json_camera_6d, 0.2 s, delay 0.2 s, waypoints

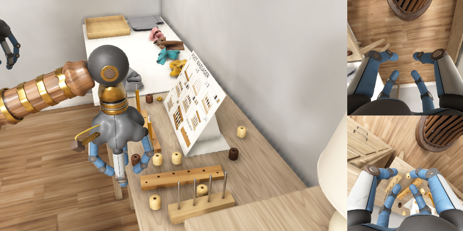R -125 133 787, 2 83 56, -11 -56 82, 52, tips 0 -41 179, 31 0 179, 0 31 179, -31 0 179. L -684 -212 1259, 2 83 56, -59 46 -66, 63, tips 0 43 179, 39 0 179, 0 -40 179, -39 0 179. Base. Camera 836, -2 -83 -56
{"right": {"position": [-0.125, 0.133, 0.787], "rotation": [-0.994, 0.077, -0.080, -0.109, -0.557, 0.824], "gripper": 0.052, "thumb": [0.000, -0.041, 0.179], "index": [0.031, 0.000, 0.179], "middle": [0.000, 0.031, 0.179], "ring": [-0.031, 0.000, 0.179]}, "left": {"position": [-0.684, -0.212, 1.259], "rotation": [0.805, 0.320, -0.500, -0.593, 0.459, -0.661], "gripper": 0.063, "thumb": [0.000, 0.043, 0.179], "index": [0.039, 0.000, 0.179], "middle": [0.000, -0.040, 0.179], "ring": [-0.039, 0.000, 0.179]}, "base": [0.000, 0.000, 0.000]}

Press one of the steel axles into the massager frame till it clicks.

{"right": {"position": [-0.126, 0.134, 0.786], "rotation": [-0.994, 0.073, -0.081, -0.108, -0.556, 0.824], "gripper": 0.032, "thumb": [0.000, -0.029, 0.176], "index": [0.017, 0.000, 0.174], "middle": [0.000, 0.017, 0.174], "ring": [-0.017, 0.000, 0.174]}, "left": {"position": [-0.689, -0.213, 1.260], "rotation": [0.794, 0.330, -0.510, -0.608, 0.452, -0.653], "gripper": 0.054, "thumb": [0.000, 0.042, 0.179], "index": [0.038, 0.000, 0.178], "middle": [0.000, -0.039, 0.178], "ring": [-0.039, 0.000, 0.178]}, "base": [0.000, 0.000, 0.000]}
